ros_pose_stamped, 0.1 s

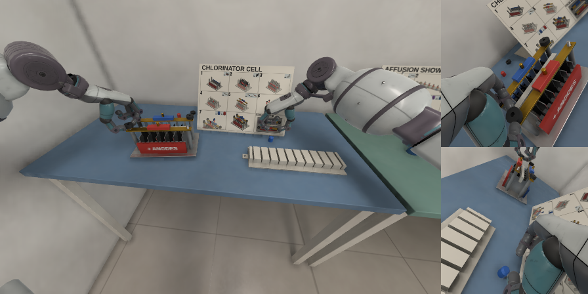R 834 15 56, 1 0 -100, -20 98 0, 19, tips 25 31 133, 25 86 135, 9 54 93. L 562 518 114, 0 -1 -100, -100 9 0, 12, tips 25 -35 134, 27 -79 135, 9 -56 87. Camera 258 31 414, 71 28 -65, 37 -93 0
right_pose: {position: {x: 0.8336, y: 0.0155, z: 0.0559}, orientation: {x: -0.102, y: 0.995, z: -0.002, w: 0.003}}
right_gripper: {position: 0.0191}
right_thumb: {thumb_x: 0.0245, thumb_y: 0.0305, thumb_z: 0.1334}
right_index: {index_x: 0.0253, index_y: 0.0858, index_z: 0.1347}
right_middle: {middle_x: 0.0087, middle_y: 0.0543, middle_z: 0.0926}
left_pose: {position: {x: 0.5618, y: 0.5178, z: 0.1144}, orientation: {x: 0.674, y: -0.739, z: 0.003, w: 0.002}}
left_gripper: {position: 0.0118}
left_thumb: {thumb_x: 0.0248, thumb_y: -0.0348, thumb_z: 0.1337}
left_index: {index_x: 0.0269, index_y: -0.0786, index_z: 0.1350}
left_middle: {middle_x: 0.0089, middle_y: -0.0556, middle_z: 0.0875}

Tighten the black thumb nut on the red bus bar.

right_pose: {position: {x: 0.8337, y: 0.0155, z: 0.0558}, orientation: {x: -0.102, y: 0.995, z: -0.002, w: 0.003}}
right_thumb: {thumb_x: 0.0246, thumb_y: 0.0307, thumb_z: 0.1333}
right_index: {index_x: 0.0250, index_y: 0.0859, index_z: 0.1347}
right_middle: {middle_x: 0.0087, middle_y: 0.0547, middle_z: 0.0922}
left_pose: {position: {x: 0.5618, y: 0.5176, z: 0.1140}, orientation: {x: 0.674, y: -0.739, z: 0.002, w: 0.002}}
left_gripper: {position: 0.0000}
left_thumb: {thumb_x: 0.0212, thumb_y: -0.0413, thumb_z: 0.1317}
left_index: {index_x: 0.0315, index_y: -0.0721, index_z: 0.1330}
left_middle: {middle_x: 0.0089, middle_y: -0.0556, middle_z: 0.0872}
